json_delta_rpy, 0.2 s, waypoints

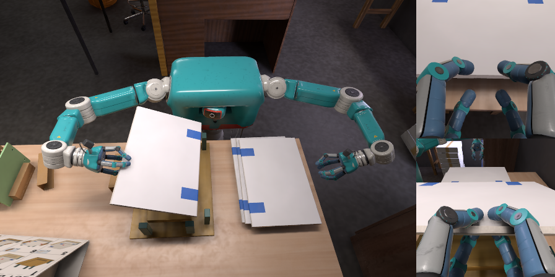R 467 -327 274, 5 97 -22, 71 -19 -68, 13, tips 0 -13 122, 13 0 123, 0 13 123, -14 0 123. L 450 394 122, 0 -82 -57, -70 -40 59, 41, tips 0 27 123, 27 0 123, 0 -27 123, -27 0 123. Base. Camera 854 -97 955, -57 5 -82, 6 100 2

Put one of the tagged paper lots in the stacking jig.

{"right": {"position": {"x": -4.9, "y": -7.5, "z": -12.6}, "rotation": {"roll": 2.1, "pitch": 0.6, "yaw": 5.0}, "grip": 0.00, "thumb": {"thumb_x": 0.0, "thumb_y": 26.1, "thumb_z": -20.0}, "index": {"index_x": -40.2, "index_y": 2.0, "index_z": -39.1}, "middle": {"middle_x": -1.0, "middle_y": -40.5, "middle_z": -38.9}, "ring": {"ring_x": 40.9, "ring_y": 2.0, "ring_z": -40.9}}, "left": {"position": {"x": -1.9, "y": -3.1, "z": -23.0}, "rotation": {"roll": 0.3, "pitch": -0.1, "yaw": -0.4}, "grip": 0.33, "thumb": {"thumb_x": 0.0, "thumb_y": 0.7, "thumb_z": 0.2}, "index": {"index_x": 1.3, "index_y": 0.0, "index_z": 0.4}, "middle": {"middle_x": 0.0, "middle_y": -1.2, "middle_z": 0.4}, "ring": {"ring_x": -1.2, "ring_y": 0.0, "ring_z": 0.4}}}
